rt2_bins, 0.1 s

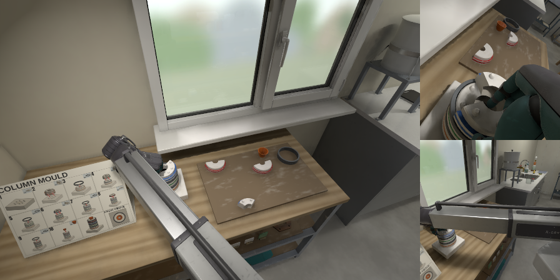R 469 664 172, 10 13 -99, 62 -78 -4, 21, tips 15 19 122, 15 75 123, 7 35 85, -9 31 78, -18 32 69. Base. Camera 29 207 883, 68 29 -68, 40 -92 0

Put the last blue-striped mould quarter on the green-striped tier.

0 128 128 129 128 128 128 197 128 128 128 128 128 128 128 128 129 128 128 128 128 128 128 128 128 128
